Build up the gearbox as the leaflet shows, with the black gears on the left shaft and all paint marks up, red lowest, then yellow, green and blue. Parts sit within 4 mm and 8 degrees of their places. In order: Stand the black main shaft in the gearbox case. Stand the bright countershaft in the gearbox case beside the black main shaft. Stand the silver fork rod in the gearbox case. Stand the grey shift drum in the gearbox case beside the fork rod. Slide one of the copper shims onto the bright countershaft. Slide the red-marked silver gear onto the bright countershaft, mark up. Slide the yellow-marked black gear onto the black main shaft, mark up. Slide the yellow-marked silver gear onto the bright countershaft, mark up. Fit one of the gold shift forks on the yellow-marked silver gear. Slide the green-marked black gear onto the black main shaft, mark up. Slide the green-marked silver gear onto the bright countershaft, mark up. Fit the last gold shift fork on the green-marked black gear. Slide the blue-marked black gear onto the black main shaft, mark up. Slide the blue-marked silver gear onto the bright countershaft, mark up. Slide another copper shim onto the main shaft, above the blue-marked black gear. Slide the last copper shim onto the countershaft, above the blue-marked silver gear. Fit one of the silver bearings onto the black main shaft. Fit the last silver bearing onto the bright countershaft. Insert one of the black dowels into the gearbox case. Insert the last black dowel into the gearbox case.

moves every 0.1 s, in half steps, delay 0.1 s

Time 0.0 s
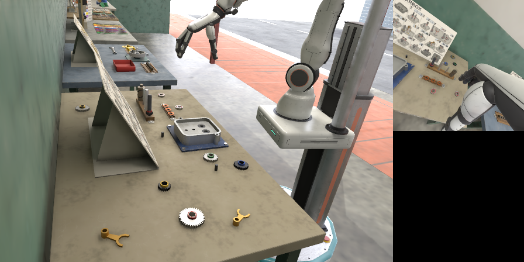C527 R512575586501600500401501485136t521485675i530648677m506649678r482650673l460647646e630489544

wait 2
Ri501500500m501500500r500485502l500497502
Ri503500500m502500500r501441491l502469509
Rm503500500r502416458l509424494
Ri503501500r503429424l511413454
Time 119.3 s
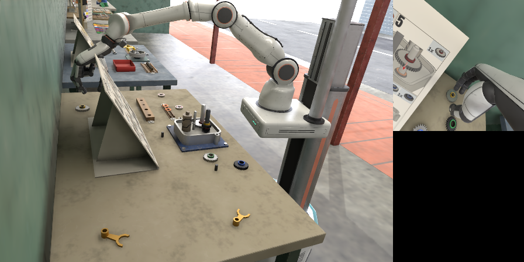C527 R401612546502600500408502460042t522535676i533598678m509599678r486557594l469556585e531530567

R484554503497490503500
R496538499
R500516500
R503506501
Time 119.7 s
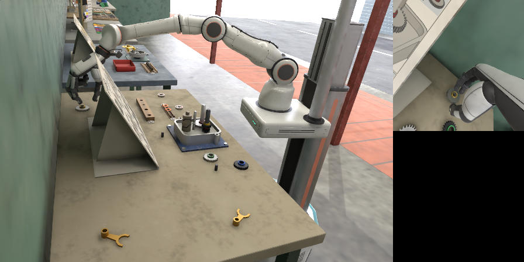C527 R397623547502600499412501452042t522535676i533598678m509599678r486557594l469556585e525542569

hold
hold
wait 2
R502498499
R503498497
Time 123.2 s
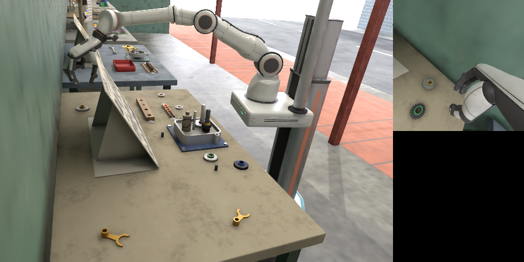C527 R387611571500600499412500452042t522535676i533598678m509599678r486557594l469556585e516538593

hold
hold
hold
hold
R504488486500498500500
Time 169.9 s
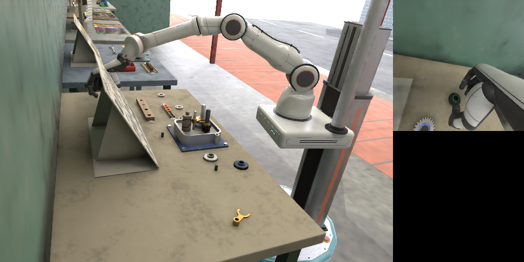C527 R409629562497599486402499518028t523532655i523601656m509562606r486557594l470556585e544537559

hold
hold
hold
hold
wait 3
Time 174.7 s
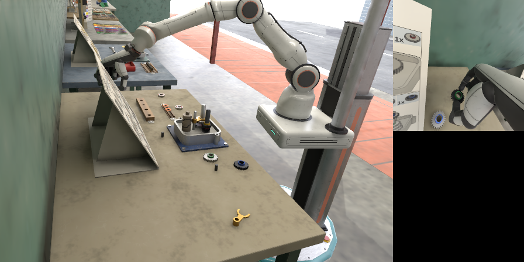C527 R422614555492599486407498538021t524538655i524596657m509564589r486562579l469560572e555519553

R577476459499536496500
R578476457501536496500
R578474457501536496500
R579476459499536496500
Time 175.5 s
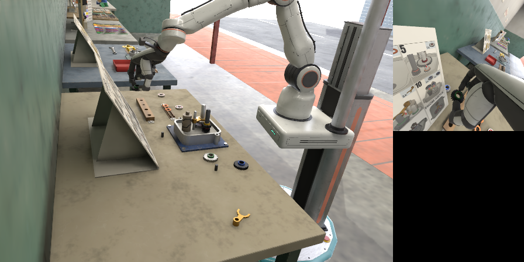C527 R454604537485598489441500581021t524538655i524596657m509564589r486562579l469560572e579500541

R576476457498536494500
R578478457499538496500
R579476459499536496500
R579478459499536496500
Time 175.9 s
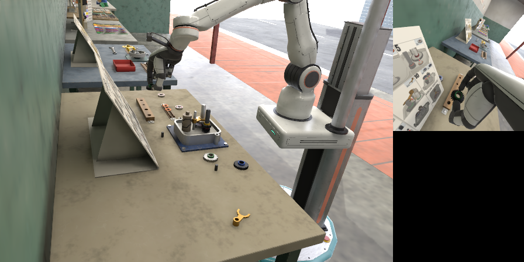C527 R470599528482598492465501594021t524538655i524595656m509564589r486562579l469560572e587497537

R577476459499536496500
R577478459497536497500
R578476457497538497500
R579476459499538496500
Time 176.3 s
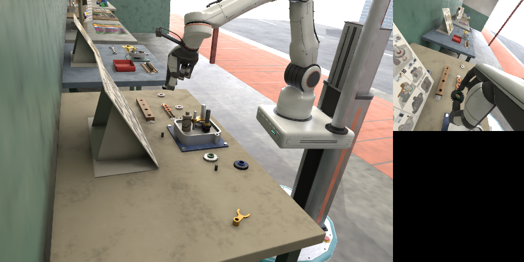C527 R484594520480598495488502599021t524538655i524595656m509564589r486562579l469560572e592495535

R578476457499536496500
R577478459497536497500
R577478459497536499500
R577480459499536498500
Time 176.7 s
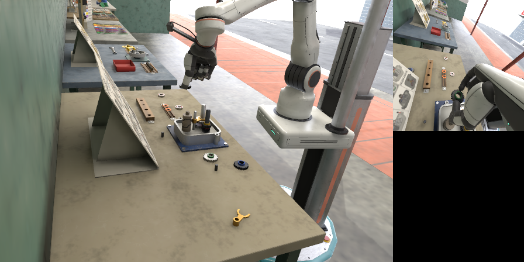C527 R501589511479598500516504599021t524538655i524595656m509564589r486562579l469560572e596494532

R578486457499538496500
R575508458497536497500
R568534464497532499500t500519492
R549556475499524498500
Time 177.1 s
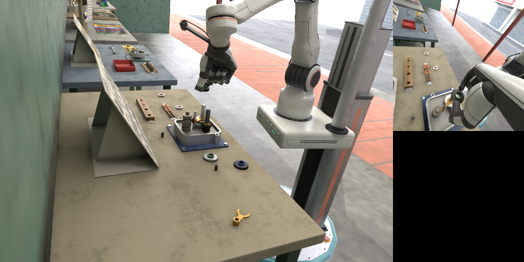C527 R519588501479598505544505590021t524538655i524595656m509564589r486562579l469560572e598494530

R529566486499514498500
R511558496
R504538501
R503516501497500497500
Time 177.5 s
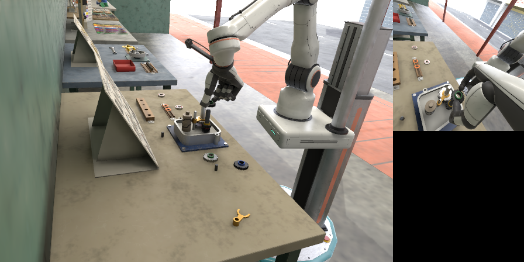C527 R524599498479597508552505585021t524538655i524596657m509564589r486562579l469560572e595496526

R503504501
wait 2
R501498504
hold
R502498506
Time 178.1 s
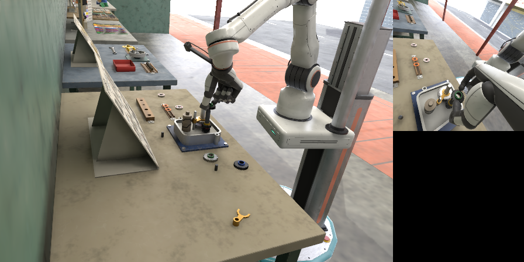C527 R524602498480598507553505585021t524538655i524596657m509564589r486562579l469560572e594497525

R500498506
hold
hold
hold
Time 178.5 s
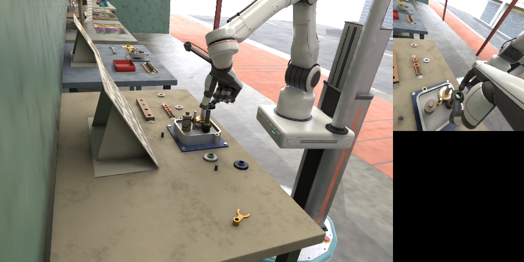C527 R524602499480598507553505585021t524538655i524596657m509564589r486562579l469560572e594497525

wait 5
R503498501503502501500
R502500499506502504500
R499500498506502504500
R499500498505502503500
R500500500505502503500
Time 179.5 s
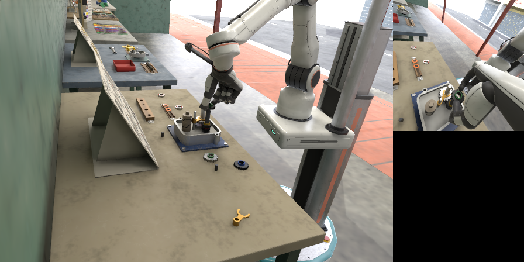C527 R524602498479597510554503584021t524538655i524596657m509564589r486562579l469560572e594497524

R500502500503502503500
R501506502501500504500
R501512502501500502500
R503516503
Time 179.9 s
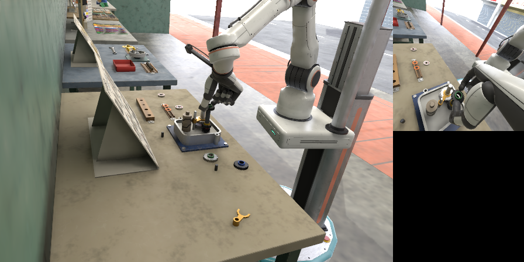C527 R523603498477596513554502584021t524538655i524596657m509564589r486562579l469560572e593498523

R501522502
R501532504
R501540504
R501536504
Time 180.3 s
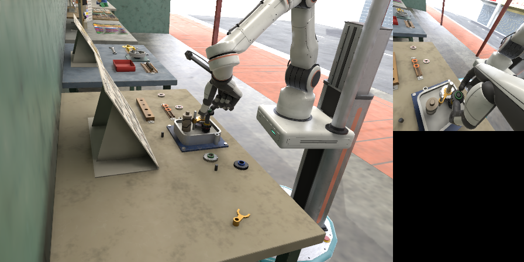C527 R523607498477596513554502584021t524538655i524596657m509564589r486562579l469560572e591499521

R501528502
R501518502
R503514503
R503508503
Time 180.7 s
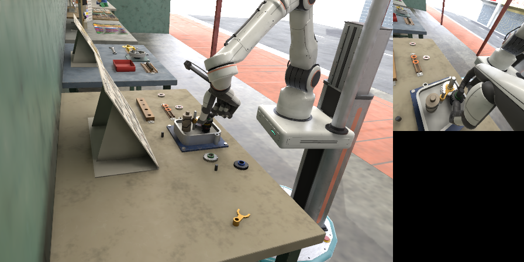C527 R523616498477596513555502584021t524538655i524596657m509564589r486562579l469560572e589501519

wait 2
R501498502
R501500502t500510496i501491497
Rt501500500i500499500
Rt500499500i500501500
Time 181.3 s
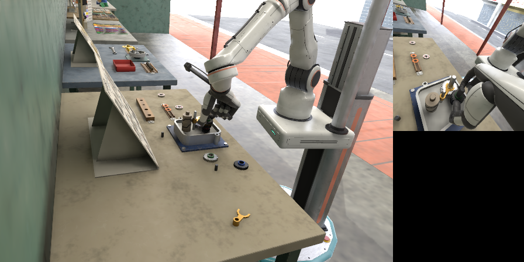C527 R524617498477596513554502584021t524538655i524596657m509564589r486562579l469560572e589501519

Rt500498500i500502500
Rt499497500i500503500
Rt499497500i499503500
Rt499494503i499506503m500498506r500498505l501498505
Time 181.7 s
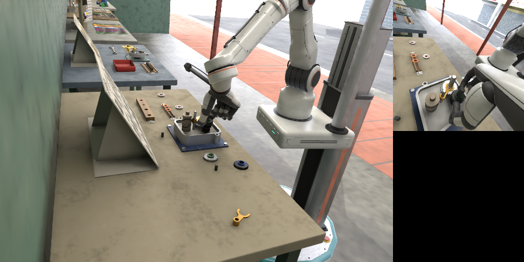C527 R524617498477596513554502584024t524536655i524598657m509564589r486562579l469560572e589501519

Rm500497510l500498504
Ri499503502m500497511r500497510l501497508
Rm500500509r500499506l501499504
R501490502m500501506r500500505
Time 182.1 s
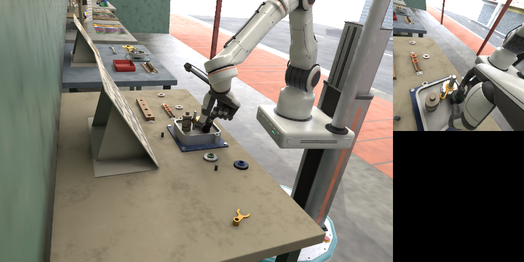C527 R524617498477596513554502584031t523530658i523603659m509561600r486558587l469556578e589501519

R501476502m500501504r500500503l500500502
R503456495r500500503l500500502
R503436484499500498500l500500502
R505442458498498494500m500500501r500499502l501500502
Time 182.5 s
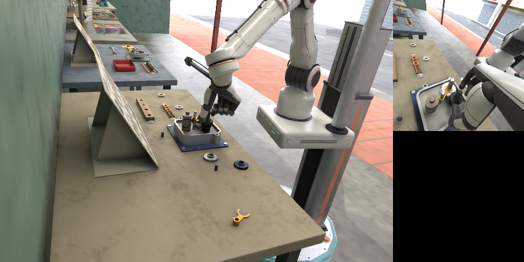C527 R524612498477596513554502584031t523530658i523603659m509562605r486558591l469556581e590500520

R506474429497496491500l501500502
R506510410498494488500r500499502
R507538407497494486500l500499502
R509558415496494489500
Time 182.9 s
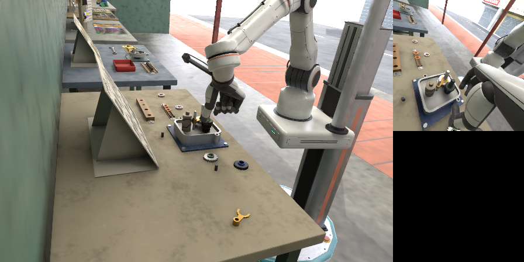C527 R525607481484598510552499586031t523530658i523603659m509562605r486557593l470556583e588503514

R507568426495494491500
R505572439493494492500
R503570459
R503560478495498497500
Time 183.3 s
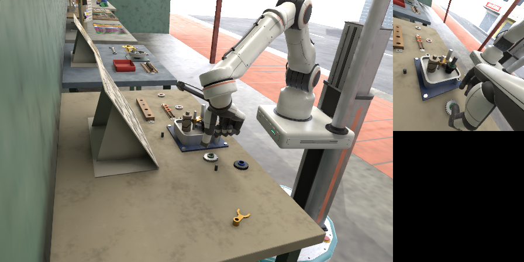C527 R526621466491599509549497587031t523530658i523603659m509562605r486557594l469555584e582515502

R504544492
R502526499
hold
hold
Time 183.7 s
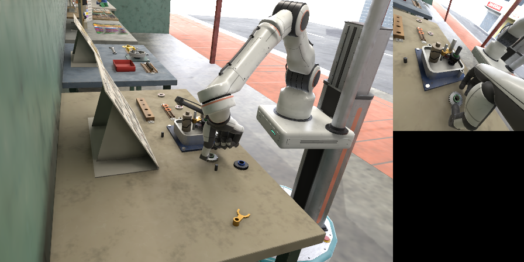C527 R526630464492599507548498587031t523530658i523603659m509562605r486557594l469555584e579520498

R503498503
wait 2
R501498502
hold
R500498500
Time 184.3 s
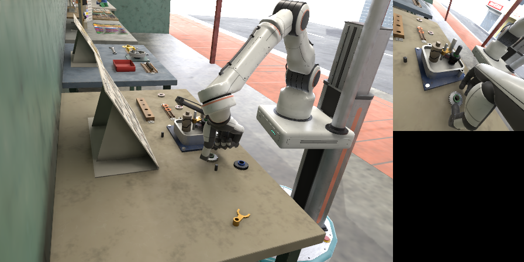C527 R527630464491599507548498588031t523530658i523603659m509562605r486557594l469555584e579519498

hold
hold
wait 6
R503512501
R503526501
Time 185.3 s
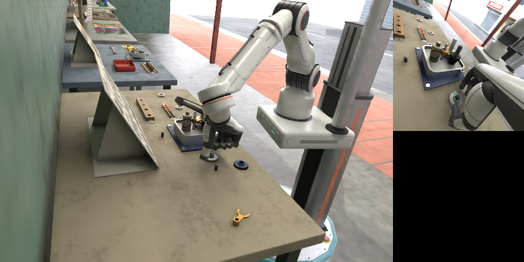C527 R526630464492599507548498588031t523530658i523603659m509562605r486557594l469555584e579520498

R503526501
R501516502500498500500
hold
R503504503
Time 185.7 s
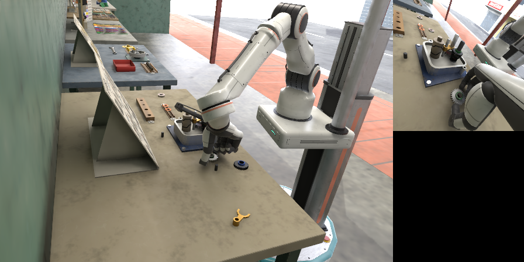C527 R526634463491599507548498588031t523531657i523603659m509562605r486557594l469555584e578521497

hold
hold
Rt500503498i501497497
Rt500505497i501495497
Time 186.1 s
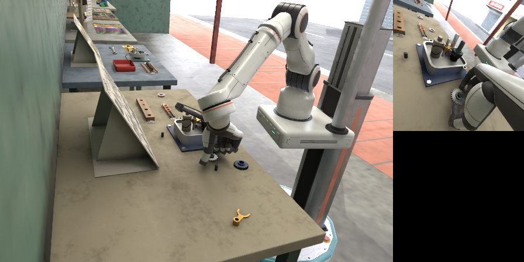C527 R526634463491599506548499588031t523530657i523603659m509562605r486557594l469555584e579521497

Ri501495498
Rt500502501i500498500
Rt500509500i501491498m500500496r500500496l501501497
Rt501516497i502485495m500499495l501501496
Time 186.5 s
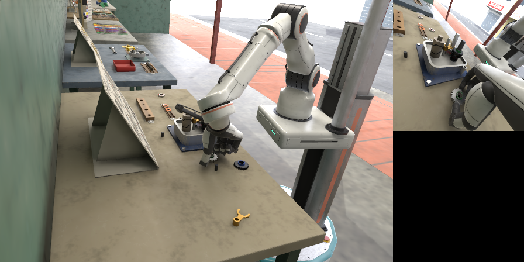C527 R527635463491599507548498588028t523532656i523601657m509562605r486557594l469555584e578522496

Rt502518495i503483494r500500496
Rt502518492i503483492m500500495r500500496l501501496
R501500502t502518493m500500495r500500496
Rr500500496l501501497
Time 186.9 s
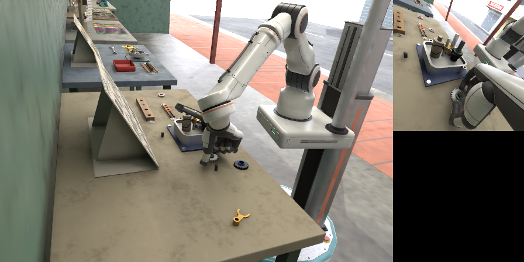C527 R527635463491599507548498588025t523534655i523599657m509562599r486557588l470557579e578521496

R501498502i503483493m500500496r499501496l500501497
Rm500500496r499501496l500501497
R501496502
R501492502m500501496r500501496l500501497
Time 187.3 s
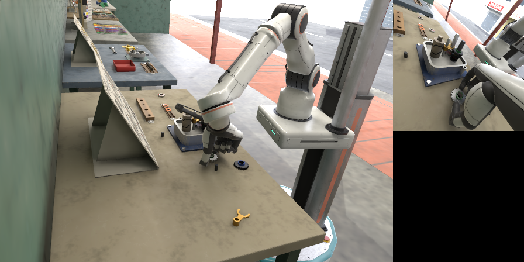C527 R527635463492599507548498588025t523534655i523599656m509562594r486558584l470558576e578522496

R501488502
R501482502
R503476503m500502498r500502499
R503474503
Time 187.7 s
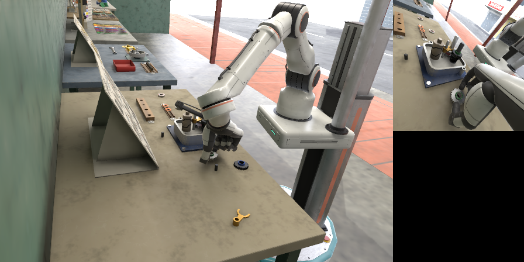C527 R526633463491599507548498588025t524534655i524599656m509563590r486559580l469559573e579521497

R501478502
R500484500
hold
hold
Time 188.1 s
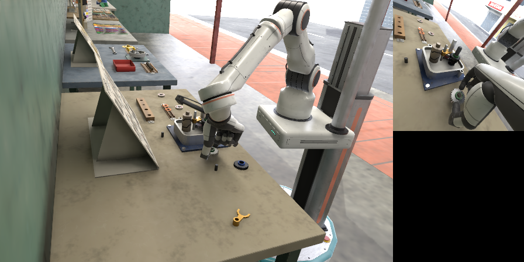C527 R526628463491599507548498588026t524534655i524599656m509564589r486560580l469559573e580519498

hold
R502474506500498500500
R501450508500492500500
R499434517500482500500
R499436528501470502500
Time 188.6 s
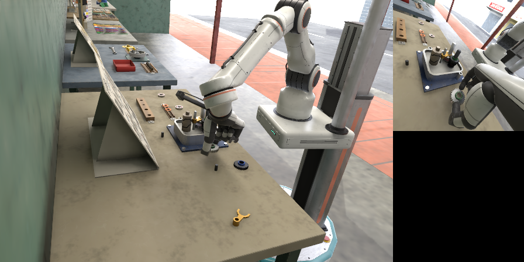C527 R526623464491599507545498589026t524534655i524599656m509564589r486560580l469559573e581517500

R496446533501464502500
R496458533501462502500
R496468533503464501500
R498472532503462501500
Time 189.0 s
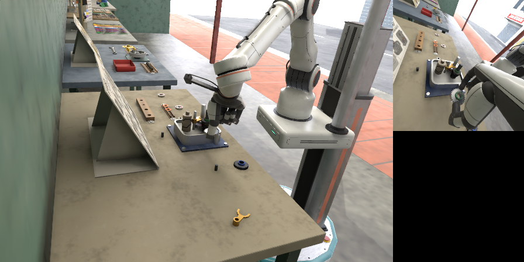C527 R526613469490599504525499597026t524534655i524599656m509564589r486560580l469559573e589507508

R497474535503462501500
R497474535501464502500
R496472533500464500500
R496472533500462500500
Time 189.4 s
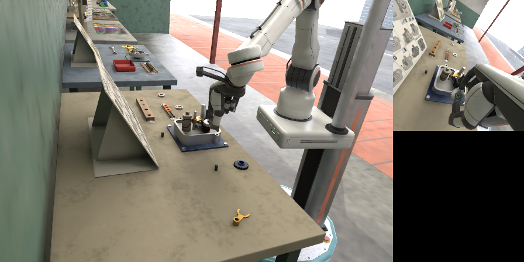C527 R525608476489599501497499600026t524534655i524599656m509564589r486560580l469559573e596499517

R497472535501462502500
R497472535501462502500
R496472533501464502500
R496474533501464502500
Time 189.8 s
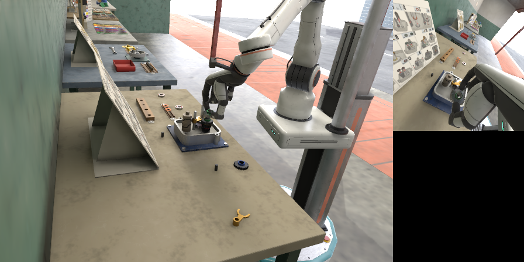C527 R523602484489599496465500594026t524534655i524599656m509564589r486560580l469559573e605493529

R497474535500464500500
R495472535500464500500
R494472534501464502500
R494472534499464503500
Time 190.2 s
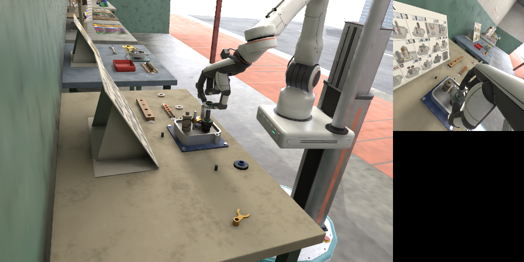C527 R522596490491599493440500580026t524534655i524599656m509564589r486560580l469559573e614489541

R494472534498464501500
R495472535500464500500
R495472535501462502500
R494474534499464503500
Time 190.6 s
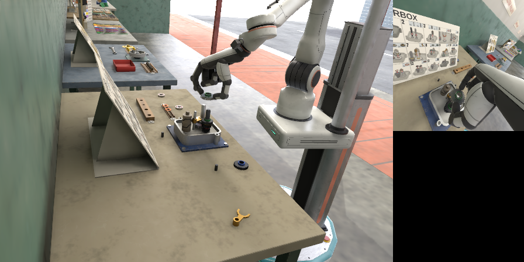C527 R521591497494599490420501560026t524534655i524599656m509564589r486560580l469559573e625489553

R494476534499464503500
R494482534498464501500
R495502535500464500500
R494524534500466500500
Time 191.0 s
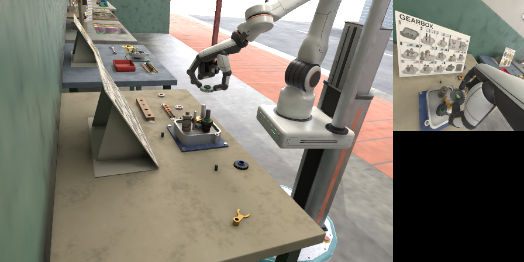C527 R520587503496599488408501538026t524534655i524599656m509564589r486560580l469559573e636490559

R496550525498476501500
R497564516499486503500
R500558506501494502500
R501538502
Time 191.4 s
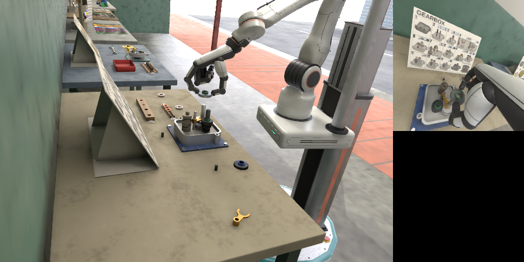C527 R519596509500599488401502516026t524534655i524599656m509564589r486560580l469559573e638490558

R501518502
R501506502
hold
hold
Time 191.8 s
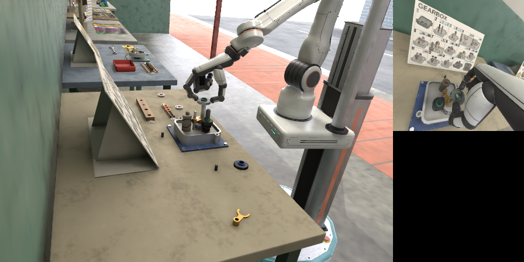C527 R519602509499599488401501515026t524534655i524599656m509564589r486560580l469559573e635490556

hold
hold
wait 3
R501500502496498501500
R501502504494496502500
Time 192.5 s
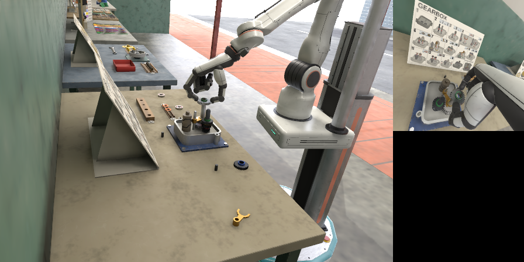C527 R519602509499599488401501515026t524534655i524599656m509564589r486560580l469559573e635490556

R501502504494496502500
R501502502496496501500
R503508501
R503514501
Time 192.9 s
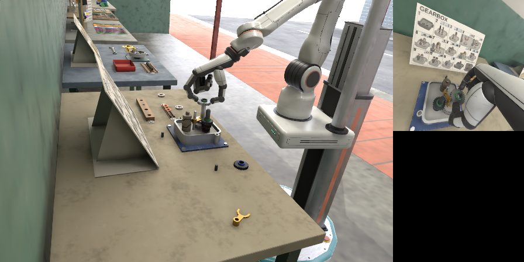C527 R520603509499599484401501512026t524534655i524599656m509564589r486560580l469559573e636490556

R501520502
R499524503
R499534503
R501542502
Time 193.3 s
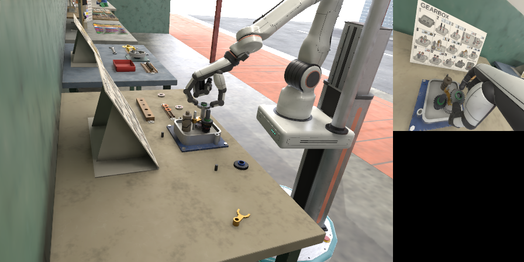C527 R520606509499599484401501512026t524534655i524599656m509564589r486560580l469559573e634489555

R501538502
R501524502498500501500
R501518502
R503516501
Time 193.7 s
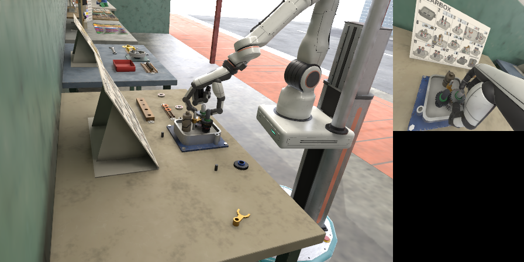C527 R520615509499599484401501512026t524534655i524599656m509564589r486560580l469559573e629489553

hold
hold
hold
R500500500t501514495i502487495r499501499
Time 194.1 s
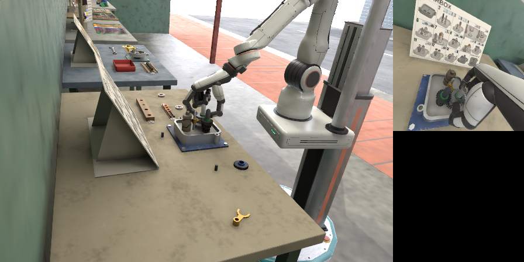C527 R520617509499599483401501512026t524534655i524599656m509564589r486560580l469559573e627489552

Rt500505499i501496499r500500499
Rt500499500i500501500r500499500
Rt500498500r501500500
Rt500497500i500502500
Rt499497501i499503502
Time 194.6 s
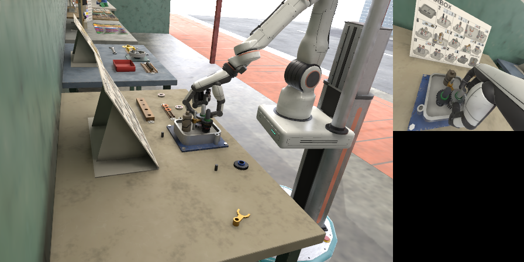C527 R520617509499599484401501512027t524534655i524599657m509564589r486560580l469559573e627489552

Rt498495506i499504506m500499503r499499502l500499502
Rt497497505i498504507m500499508r499496504
Rt498499503i499502504m500499508r499498508l501497507
Rt499500501m500500509r500499506l501498505
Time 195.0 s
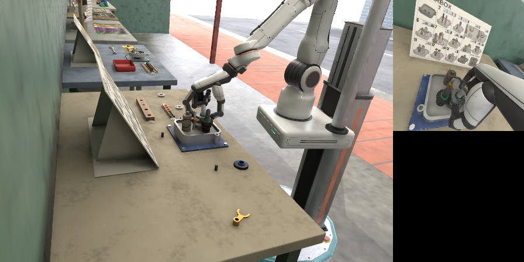C527 R520617509499599484401501512034t521528660i522605663m509563594r486557583l469558575e627489552

R501496502i500500499m500499508r500500505
R501486502m500499507r500500503l500500502
R499472503t501500500m500499505r500500503l500500502
R499452498502500499500t501500500r500500503l500500502
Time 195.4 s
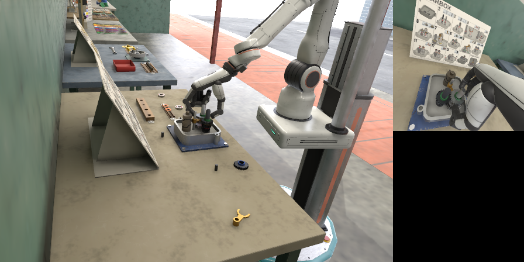C527 R520615509499599483401501512034t521528661i522605663m509562604r486557589l469556580e628489553

R501436491506498498500r500500503l501500502
R504424482510496499500r500500503l501500502
R504420473515496499500l500500502
R504428469516496499500l500500502
